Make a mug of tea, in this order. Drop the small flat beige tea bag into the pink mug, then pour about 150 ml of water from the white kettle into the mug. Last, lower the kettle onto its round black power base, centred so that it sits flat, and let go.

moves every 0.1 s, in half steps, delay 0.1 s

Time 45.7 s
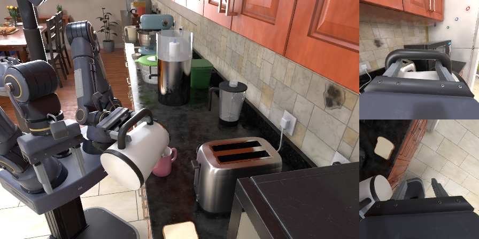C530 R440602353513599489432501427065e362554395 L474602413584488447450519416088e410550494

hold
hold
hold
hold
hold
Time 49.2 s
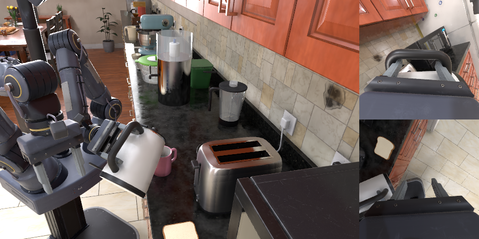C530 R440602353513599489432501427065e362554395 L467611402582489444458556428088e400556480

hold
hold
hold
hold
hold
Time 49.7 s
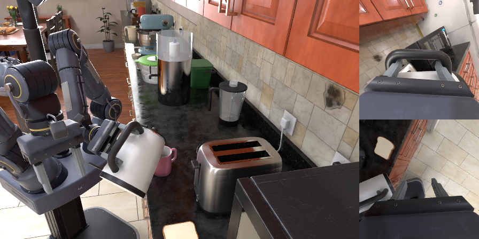C530 R440602353513599489432501427065e362554395 L467611402582489444458556428088e400556480

hold
hold
hold
hold
hold
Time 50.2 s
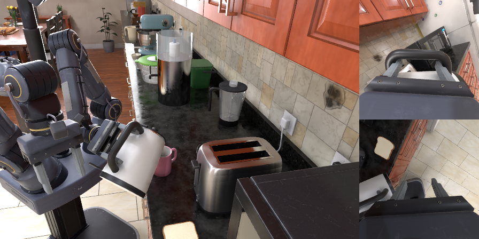C530 R440602353513599489432501427065e362554395 L467611402582489444458556428088e400556480

hold
hold
hold
hold
hold
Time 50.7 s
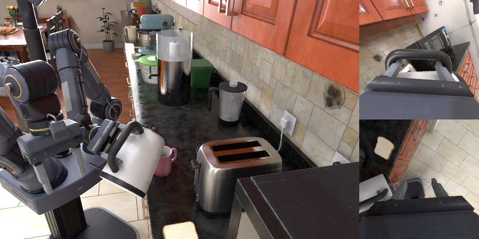C530 R440602353513599489432501427065e362554395 L467611402582489444458556428088e400556480

hold
hold
hold
hold
hold
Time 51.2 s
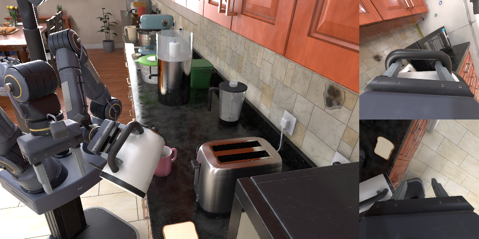C530 R440602353513599489432501427065e362554395 L467611402582489444458556428088e400556480

hold
hold
hold
hold
hold
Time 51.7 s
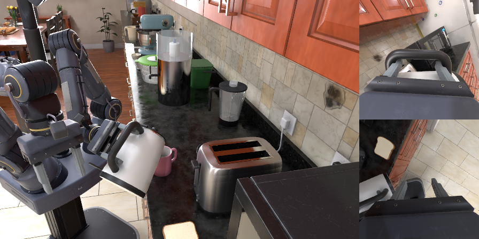C530 R440602353513599489432501427065e362554395 L467611402582489444458556428088e400556480

hold
hold
hold
hold
hold
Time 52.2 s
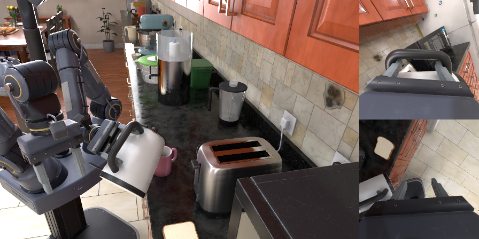C530 R440602353513599489432501427065e362554395 L467611402582489444458556428088e400556480

hold
hold
hold
hold
hold
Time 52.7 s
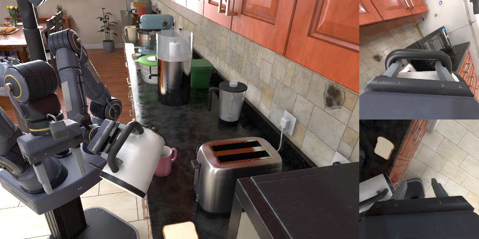C530 R440602353513599489432501427065e362554395 L467611402582489444458556428088e400556480

hold
hold
hold
hold
hold
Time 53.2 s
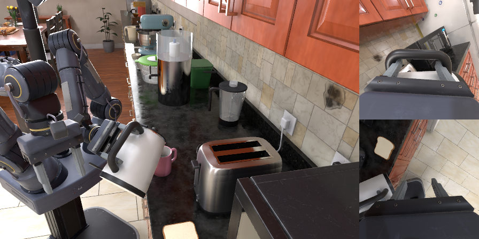C530 R440602353513599489432501427065e362554395 L467611402582489444458556428088e400556480

hold
hold
hold
hold
hold
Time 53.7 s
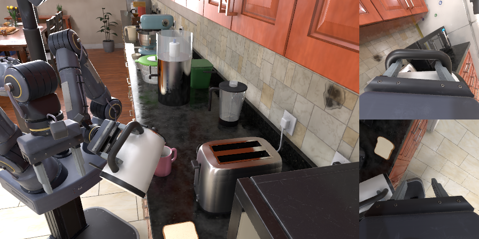C530 R440602353513599489432501427065e362554395 L467611402582489444458556428088e400556480

hold
hold
hold
hold
hold
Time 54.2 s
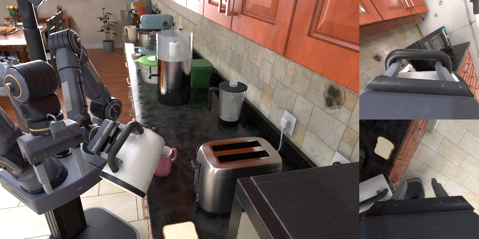C530 R440602353513599489432501427065e362554395 L467611402582489444458556428088e400556480

hold
hold
hold
hold
hold
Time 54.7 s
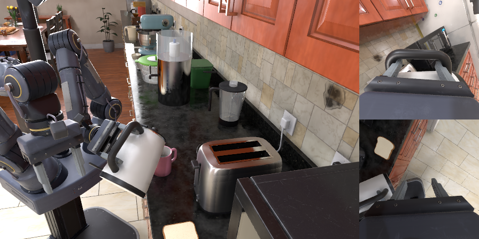C530 R440602353513599489432501427065e362554395 L467611402582489444458556428088e400556480

hold
hold
hold
hold
hold
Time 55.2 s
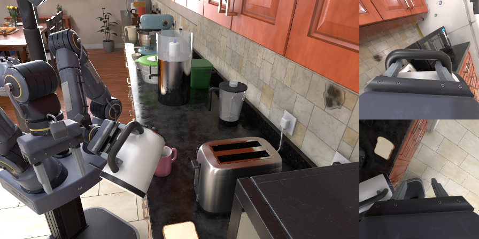C530 R440602353513599489432501427065e362554395 L467611402582489444458556428088e400556480

hold
hold
hold
hold
hold
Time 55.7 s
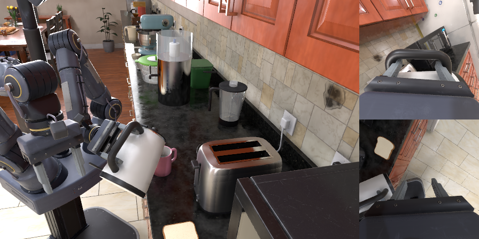C530 R440602353513599489432501427065e362554395 L467611402582489444458556428088e400556480

hold
hold
hold
hold
hold
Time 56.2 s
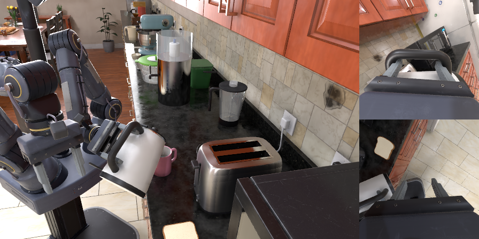C530 R440602353513599489432501427065e362554395 L467611402582489444458556428088e400556480

hold
hold
hold
hold
hold
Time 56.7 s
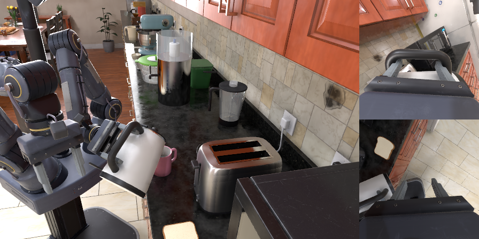C530 R440602353513599489432501427065e362554395 L467611402582489444458556428088e400556480

hold
hold
hold
hold
hold
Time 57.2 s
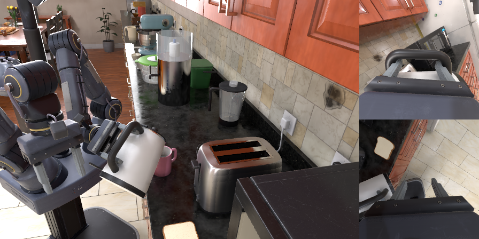C530 R440602353513599489432501427065e362554395 L467611402582489444458556428088e400556480

hold
hold
hold
hold
hold
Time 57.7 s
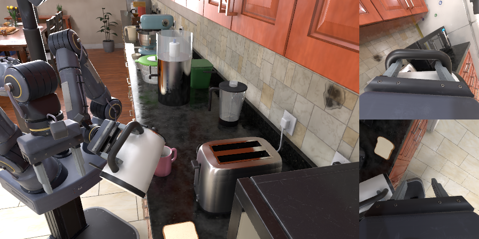C530 R440602353513599489432501427065e362554395 L467611402582489444458556428088e400556480

hold
hold
hold
hold
hold
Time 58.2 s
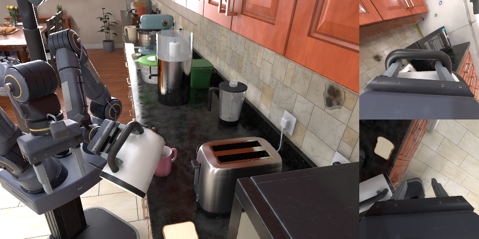C530 R440602353513599489432501427065e362554395 L467611402582489444458556428088e400556480

hold
hold
hold
hold
hold
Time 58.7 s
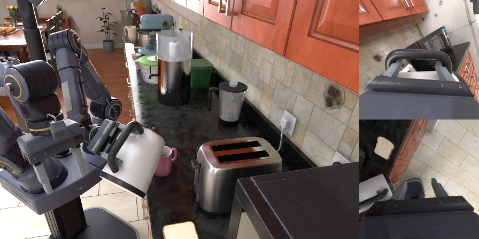C530 R440602353513599489432501427065e362554395 L467611402582489444458556428088e400556480

hold
L497490503504500496500
L496484504508500494500
L495476506515502490500
L495468506521502487500
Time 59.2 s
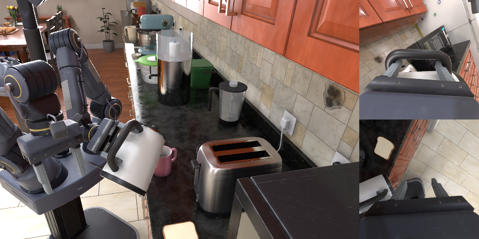C530 R440602353513599489432501427065e362554395 L466609402582490443459560431088e400556482

L495464509526502481500
L498460511529502478500
L502460516532502478500
L508460518532504478500
L511466524530504476500
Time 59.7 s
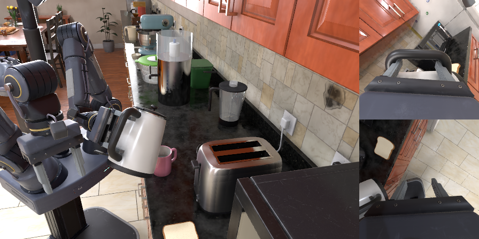C530 R440602353513599489432501427065e362554395 L466601404579493439470582451088e403552493

L514470529530504476500e523490554
L518474533530504476500
L522480537532504478500
L533488544530504476500
L541494550530504476500
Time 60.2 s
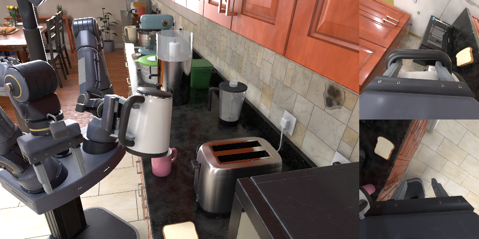C530 R440602354513599489432501427065e362554395 L471596412576496435485596477088e411549508

L553500555530504476500
L561506560528504479500
L570518568522504482500
L575526573515506487500
L574530570508506491500e583544584
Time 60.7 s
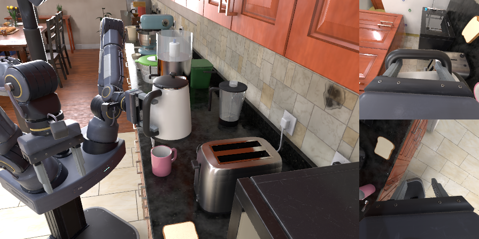C530 R440602354513599489432501427065e362554395 L487599427572499431500600499088e432552528

L579532565505504494500e565546574
L577536558504504496500e556548563
L575538551504504496500
L578546546504504496500e567570563
L578552540504504496500
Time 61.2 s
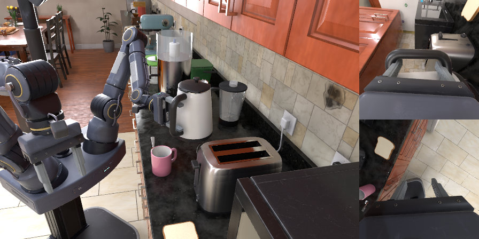C530 R440602354513599489432501427065e362554395 L508610443568499427502600500088e451566548

L575558532504504496500
L572560523504504496500
L565556509506504497500
L558550500
L537532493
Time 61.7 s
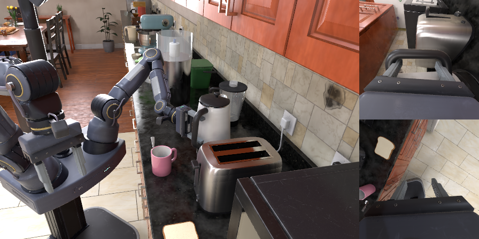C530 R440602354513599489432501427065e362554395 L528628450564499424501600500088e470593562

L520516494
L507498496
hold
hold
hold
